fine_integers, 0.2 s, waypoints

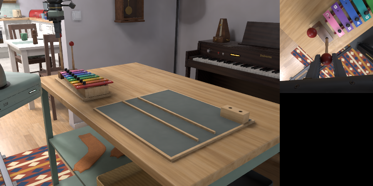R 28 513 1043, 0 1 -100, 27 -96 -1, 24. Base. Camera 776 -671 1186, -24 91 -32, 97 26 0
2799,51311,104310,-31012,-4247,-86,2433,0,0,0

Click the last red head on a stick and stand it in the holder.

2797,51301,104220,-31003,-4249,-86,1456,2,-1,-1
